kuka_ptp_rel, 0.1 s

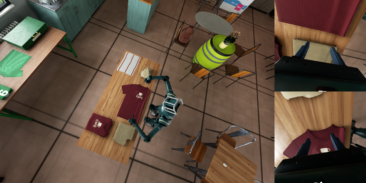R joints 91 60 -81 94 -91 97 -60, 490 -339 929, 7 0 -100, -100 -6 -7, 67. L joints 98 70 -89 100 92 -95 -57, 455 381 930, 6 0 -100, -100 -5 -6, 70. Torso joints 303. Base. Camera 549 603 2724, 1 -37 -93, -91 -39 15

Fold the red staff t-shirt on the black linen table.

R: PTP_REL {A1 0.38, A2 -2.11, A3 -0.05, A4 -3.30, A5 0.39, A6 1.18, A7 -1.10}
L: PTP_REL {A1 0.15, A2 -1.91, A3 0.08, A4 -2.50, A5 0.28, A6 -1.09, A7 -0.51}
